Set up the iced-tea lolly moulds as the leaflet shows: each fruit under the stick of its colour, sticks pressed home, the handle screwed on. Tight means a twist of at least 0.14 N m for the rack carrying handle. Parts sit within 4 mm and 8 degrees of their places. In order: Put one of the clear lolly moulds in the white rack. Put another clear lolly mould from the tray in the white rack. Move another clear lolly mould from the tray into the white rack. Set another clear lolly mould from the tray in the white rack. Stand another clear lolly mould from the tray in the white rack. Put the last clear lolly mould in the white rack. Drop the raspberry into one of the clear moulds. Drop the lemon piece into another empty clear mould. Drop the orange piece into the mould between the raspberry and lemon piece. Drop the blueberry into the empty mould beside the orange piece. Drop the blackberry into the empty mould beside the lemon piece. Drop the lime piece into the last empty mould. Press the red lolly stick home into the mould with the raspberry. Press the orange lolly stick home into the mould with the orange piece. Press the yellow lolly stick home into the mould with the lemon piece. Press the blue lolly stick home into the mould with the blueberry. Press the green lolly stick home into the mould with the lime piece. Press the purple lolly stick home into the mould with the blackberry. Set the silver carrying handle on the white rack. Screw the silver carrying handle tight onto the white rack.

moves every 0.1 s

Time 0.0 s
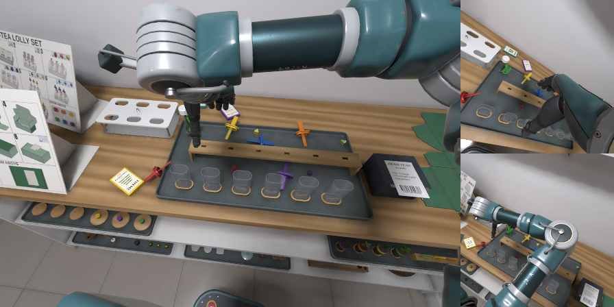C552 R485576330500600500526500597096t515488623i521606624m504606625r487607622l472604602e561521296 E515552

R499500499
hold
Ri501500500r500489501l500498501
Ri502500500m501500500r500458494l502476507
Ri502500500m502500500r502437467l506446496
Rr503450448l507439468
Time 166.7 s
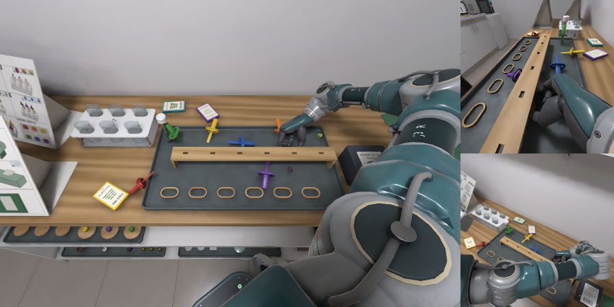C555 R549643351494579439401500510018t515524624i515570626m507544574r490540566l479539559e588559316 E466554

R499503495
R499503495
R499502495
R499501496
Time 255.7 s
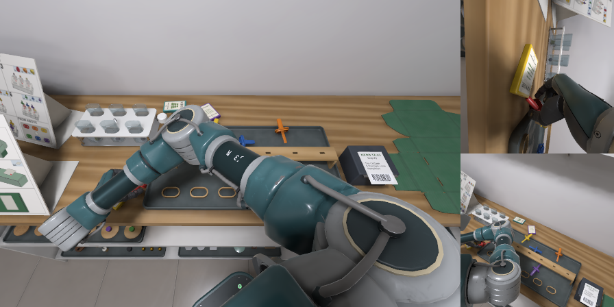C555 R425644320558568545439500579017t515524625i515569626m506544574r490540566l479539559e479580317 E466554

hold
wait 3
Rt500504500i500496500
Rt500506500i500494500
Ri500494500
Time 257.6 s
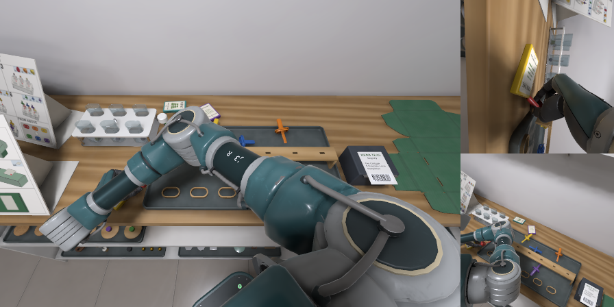C555 R425644320558568545439500579003t515534624i516558626m506544568r490540560l479540554e480581317 E466554

R500499499m500500497r500501497l500501498
R500495499
R499489499500501500500e501499502
R499483500499501501500m500500497r500501498l500501498e502492505
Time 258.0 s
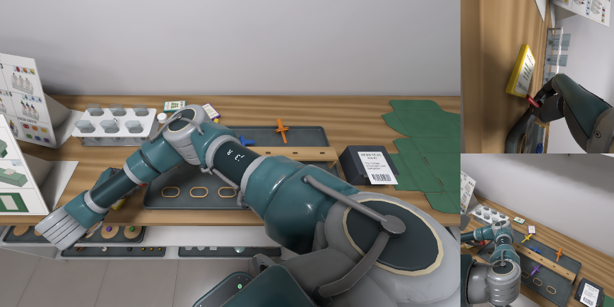C555 R424641320558568545439500580003t515533624i516558626m506544566r490541558l478541553e480580317 E466554

R500479502497500503500e503481510
R501476505496500506500e506472515
R503476507495500507500t503518494m500501499r500502499e510471517
R503478507494500508500e513472516
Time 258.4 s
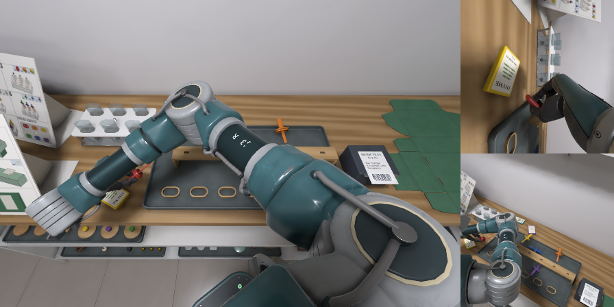C555 R425632323552575541439499579003t515534624i516558626m506545563r490542556l478542551e482570322 E466554

R503480507493501508500e514473515
R502484505494501506500e511478511
R501488503496500504500e507484507
R500493501
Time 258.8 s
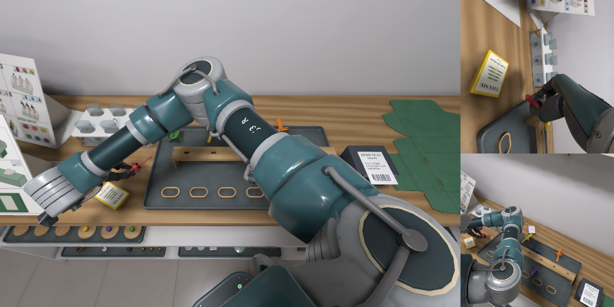C555 R425626325546582535439500580003t515534624i516558626m506545563r490543556l478542551e487561327 E466554

hold
Rr499500500
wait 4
R499500499
hold
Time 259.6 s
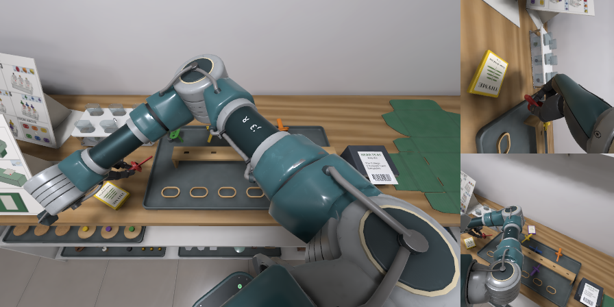C555 R425626325546582535439500580000t515535624i516556625m506545563r490543556l478542551e487560327 E466554

hold
hold
R499494502498501504500
R499488505496502507500
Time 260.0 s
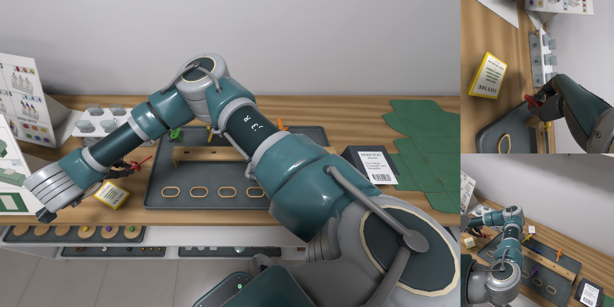C555 R425625326543584533440500580000t515535624i516556625m506545563r490543556l478542551e488560328 E466554

R498480509493503510500
R497476510491503513500
R496474513490503514500
R497475514490504514500
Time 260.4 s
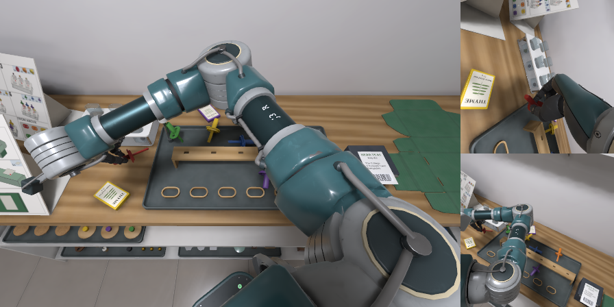C555 R423616330528594520444500583000t515535624i516556625m506545563r490543556l478542551e497557333 E466554

R497476514491504514500
R497478513491503514500
R497480513491503515500
R496483513491504515500
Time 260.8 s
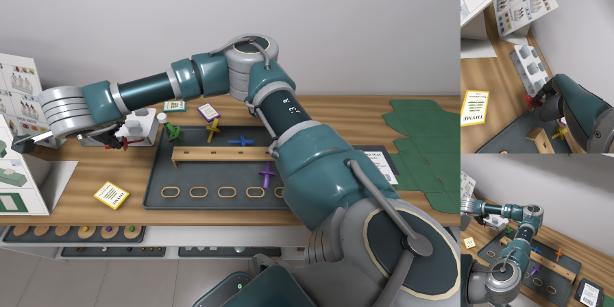C555 R421607336508599506448499586000t515535624i516556625m506545563r490543556l478542551e508555337 E466554

R493488513492504515500
R490492513493504515500
R489495513493504515500
R489495512493504516500
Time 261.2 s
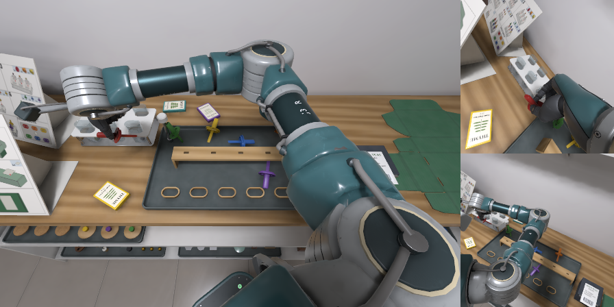C555 R416604342487599495454498589000t516535624i516556625m506545563r490543556l478542551e515558338 E466554

R489495511493504516500
R489495511494504516500
R489496512494504516500
R490496513493504516500
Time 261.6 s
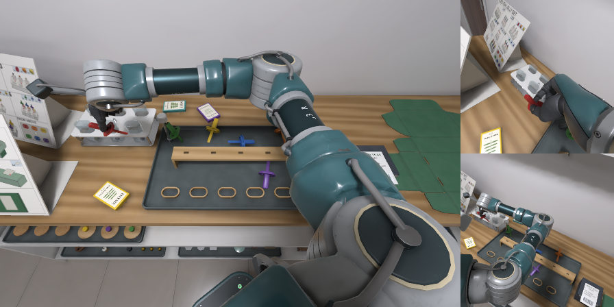C555 R410602347464592487459497591000t516535624i516556625m506545563r490543556l478542551e521563338 E466554

R489495513493504516500
R489494513493504516500
R489495512493504515500
R489496512493504515500
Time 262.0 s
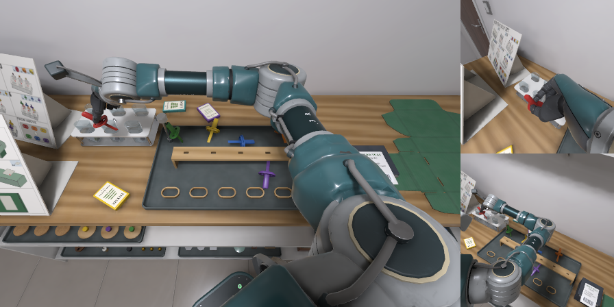C555 R405599352444581480465498594000t516535624i516556625m506545563r490543556l478542551e524568338 E466554

R489496512493504516500
R489496511494504515500
R491497508495503512500
R493498505496503509500
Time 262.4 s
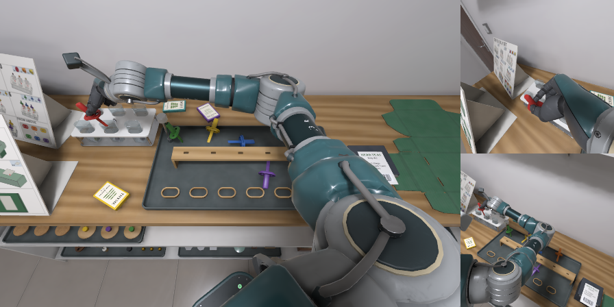C555 R400598357429566477470500595000t516536624i516556625m506545563r490543556l478542551e525574336 E466554

hold
hold
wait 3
R501499499 B500500501
R504499501 B501500503
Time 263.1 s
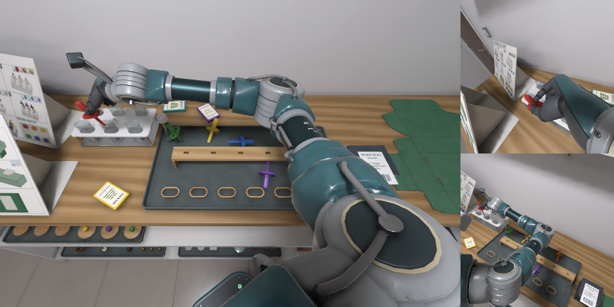C555 R400597358427564477471501596000t516536624i516556625m506545563r490543556l478542551e525576336 E466554

R507499503500501501500 B501501506
R509500504500502501500 B501501509
R511500505500502500500 B501500511
R513499506500503500500 B501500513
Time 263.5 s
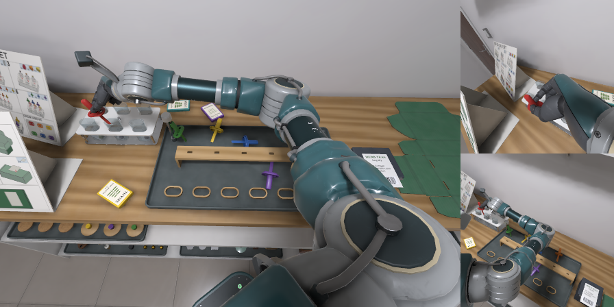C555 R404597360426564479473501596000t516536624i516556625m506545563r490543556l478542551e529576336 E466554

R517500508500503500500 B502500515
R519500509501503500500 B502501517
R520499509501504500500 B502501519
R522499510500505499500 B502501521
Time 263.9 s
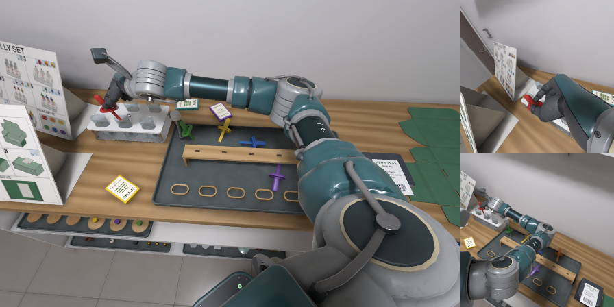C555 R411597364425564483478500598000t516536624i516556625m506545563r490543556l478542551e535576336 E466554

R523499509500504500500 B502500522
R525500510500504500500 B503500523
R527501511500505500500 B503501524
R527499511500505500500 B503501524
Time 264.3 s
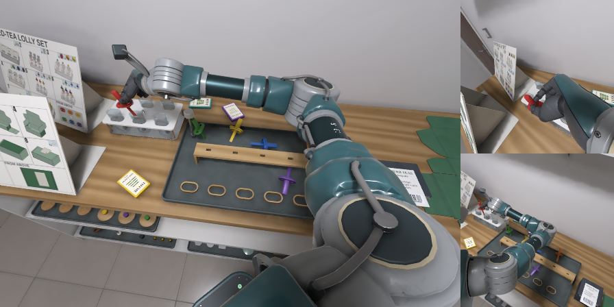C555 R422598369424564488485500599000t516536624i516556625m506545563r490543556l478542551e543575335 E466554

R526499509500505500500 B502501524
R528499509500505500500 B502501524
R528499509500505500500 B503501525
R527499508500504500500 B503500524
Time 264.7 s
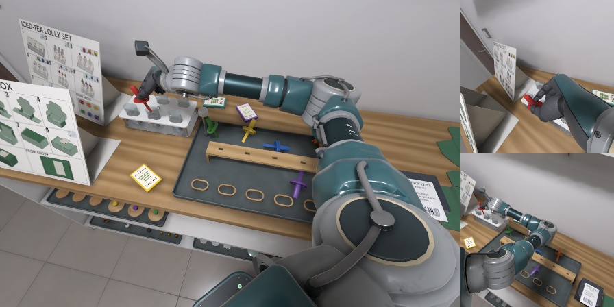C555 R434597375423564494493500600000t516536624i516556625m506545563r490543556l478542551e554574334 E466554

R526500507500504499500 B503500523
R526500506500504499500 B502501522
R524499505500504500500 B502501521
R521499504500504500500 B502501519
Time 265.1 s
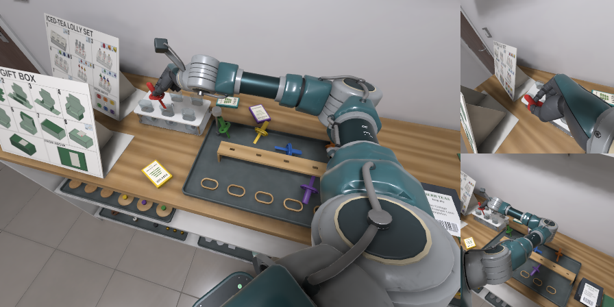C555 R444597378423564498498500600000t516536624i516556625m506545563r490543556l478542551e561573331 E466554

R520499504500503500500 B502500517
R518500504500503500500 B502500516
R516500503500503500500 B501500514
R513499501 B501501511
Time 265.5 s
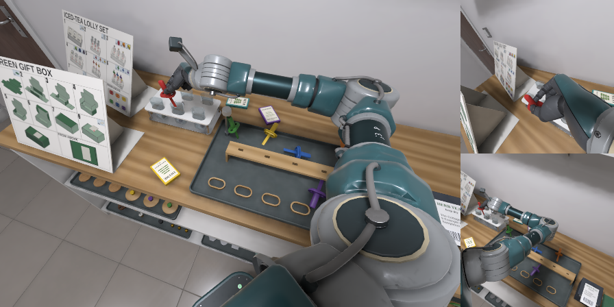C555 R452598380423564502503501600000t516536624i516556625m506545563r490543556l478542551e567572328 E466554

R510499500500502500500 B501501509
R507499500 B501500507
R503500499
R502500499
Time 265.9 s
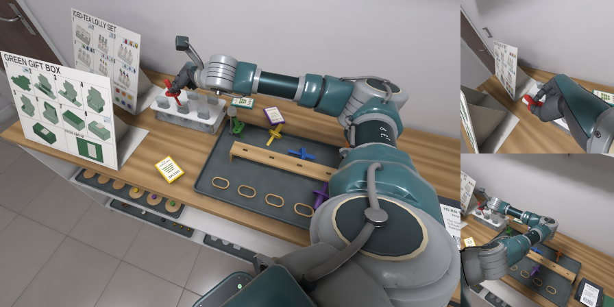C555 R455597381423564503504501600000t516536624i516556625m506545563r490543556l478542551e570571327 E466554

hold
hold
R499499498
hold
hold
